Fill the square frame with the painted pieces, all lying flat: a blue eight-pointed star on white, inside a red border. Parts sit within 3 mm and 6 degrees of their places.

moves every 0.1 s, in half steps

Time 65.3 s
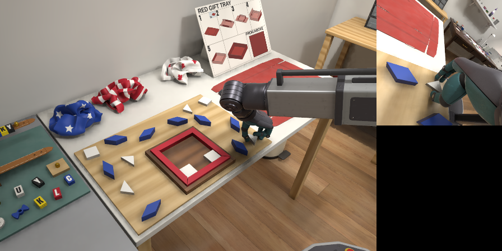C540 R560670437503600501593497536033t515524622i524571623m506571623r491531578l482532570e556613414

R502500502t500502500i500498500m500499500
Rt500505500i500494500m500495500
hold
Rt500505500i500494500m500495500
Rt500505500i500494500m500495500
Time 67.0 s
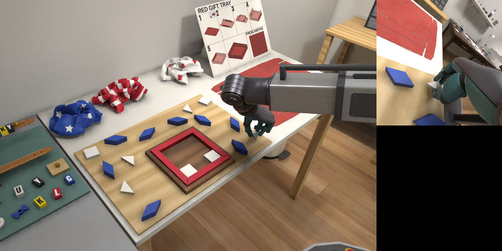C540 R560664437502600501593497536017t515531622i524562623m507563623r492529570l484530561e556608413

R477482488500478500500r500499496
R455484475500456498500t502512496i499493498r500499496l500501498
R436480463500436498500
R423478454502424500500
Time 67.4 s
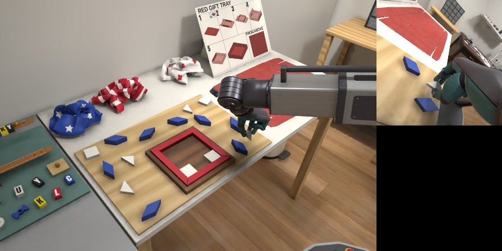C540 R551660432503600501578497562017t515531622i524562623m506563623r492528567l483530558e553604403

R419480452502420500500r500500497
R418488450500418500500
R418496450500416500500
R418506450500416502500
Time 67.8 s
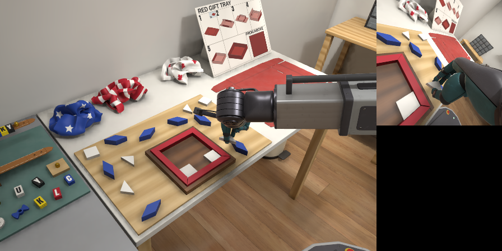C540 R536657422503600503537496593016t515531622i524562623m506563623r492528565l483531557e551602387

R416514450500416502500
R416520450502416502500
R421522452500420504500
R444516468500444504500
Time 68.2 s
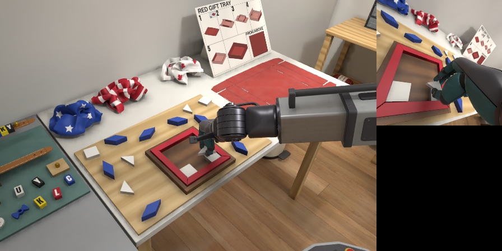C540 R518660411501600506477495597016t515531622i524562623m506563622r492528565l483531557e552606379

R472510485500470502500
R492504497498488502500
hold
hold
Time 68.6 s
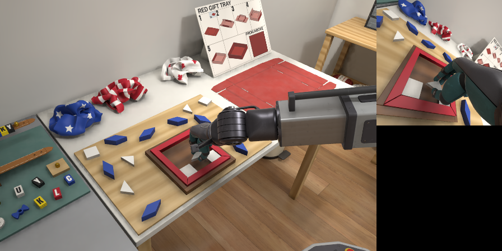C540 R512662408499600506458495590016t515531622i524562623m506563622r492528565l483531557e552607378

hold
hold
R500508504498500500500
R501516506496498502500
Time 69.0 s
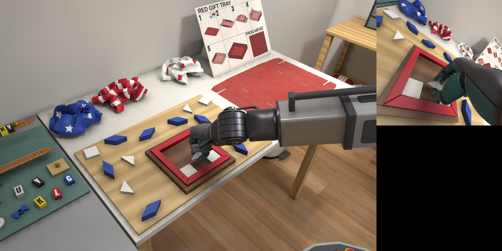C540 R512663408498600504458495590016t515531622i524562623m506563622r492528565l483531557e552607379

R500520504496498502500
R500518502498496500500
R500514502500484500500
R500510502500472500500t501509497i499495499m500496498r500501499
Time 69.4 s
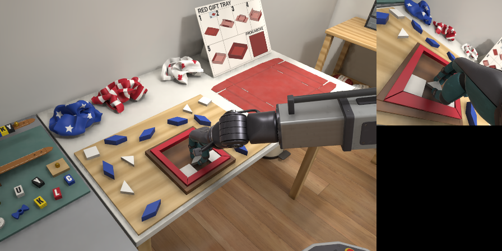C540 R512667408498600503450496587016t515531622i524562623m506563622r492528565l483531557e553610380

R500506500500464500500t500503499i499498499m500498499r500500499
R498504500498464500500t500499500i500501500m500501500r500499500
R498500502494478497500r500499500
R500498504487492491500t500499500i500501500m500501500
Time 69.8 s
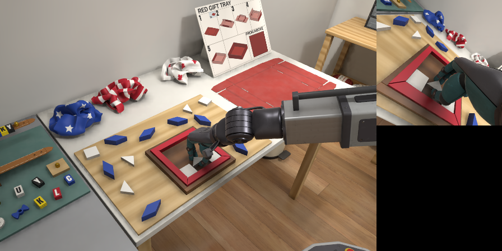C540 R512668408498600501434498575019t515529622i525563623m506564623r492527565l483531557e557610384

R499496506480498484500i500501500m500501500
R497494506478500480500t500497500i500503500m500503500
R497494506478500480500t500496500i500504500m500504500
R497494506476500480500t500497500i500503500r500501500
